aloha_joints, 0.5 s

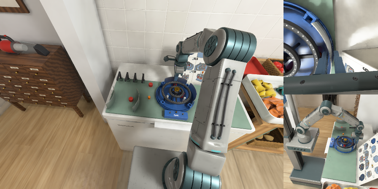R joints 9 40 14 88 -11 54 -81, 632 8 73, 0 0 -100, 100 0 0, 13. Torso joints 506. Base. Camera -1 160 661, 62 8 -78, 13 -99 0
[0.153, 0.698, 0.251, 1.532, -0.201, 0.937, -1.410, 0.12, 0.506, 0.000, 0.000, 0.000]

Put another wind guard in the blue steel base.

[0.158, 0.645, 0.274, 1.519, -0.196, 1.006, -1.446, 0.15, 0.506, 0.000, 0.000, 0.000]
